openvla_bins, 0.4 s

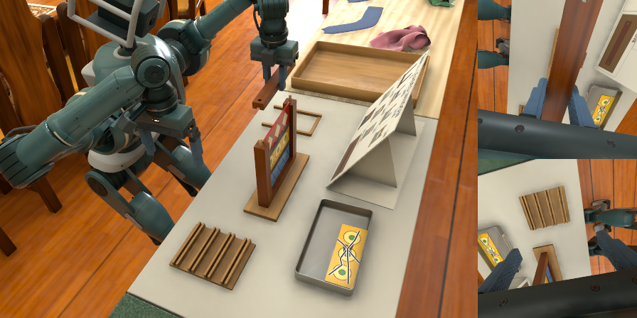R -136 -9 860, 9 75 66, -89 -23 38, 110. L 95 -197 1073, 9 73 67, 90 24 -38, 30. Base. Camera 887, -9 -74 -67

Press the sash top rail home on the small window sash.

128 128 128 128 128 128 254 126 176 104 128 128 128 1 128 128 128
